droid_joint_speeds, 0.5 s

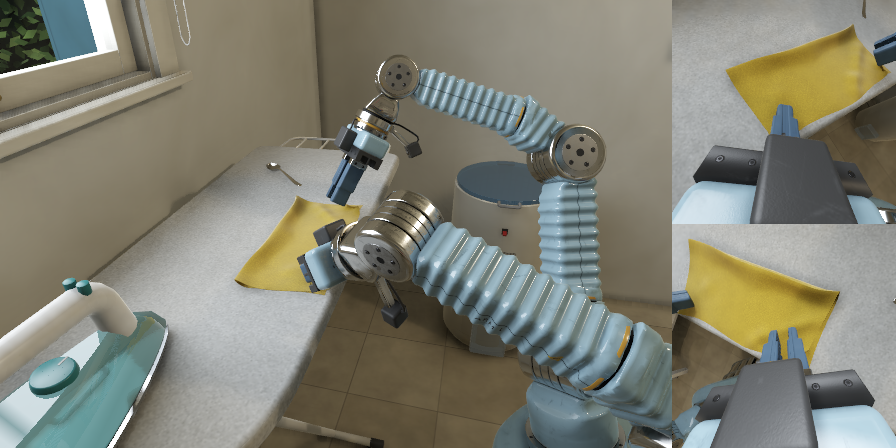R joints -6 -21 -29 79 -13 81 -22, 318 -528 922, 54 -1 -84, -17 -98 -9, 14. L joints -45 56 30 37 -15 60 -23, 448 -373 899, 11 -78 -62, -99 -15 0, 0. Torso joints 237. Camera 663 128 1279, -40 -78 -49, -88 48 -4

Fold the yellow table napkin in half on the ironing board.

[0.22, 0.16, 0.21, -0.11, -0.14, 0.17, 0.68, 0.85, 0.00, 0.00, 0.00, 0.00, 0.00, 0.00, 0.00, 1.00, 0.000]
